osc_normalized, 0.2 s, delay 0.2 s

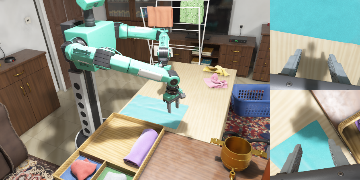R 743 -204 928, 3 8 -100, -43 -90 -9, 53. L 563 79 937, 0 -10 -99, -100 0 0, 54. Base. Camera 1060 -1191 1668, -43 75 -51, 88 46 -7

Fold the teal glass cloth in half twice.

[-0.113, -0.006, -0.016, -0.003, 0.008, -0.187, 0.03, 0.000, 0.000, 0.000, 0.000, 0.000, 0.000, 0.02, 0.000, 0.000, 0.000]
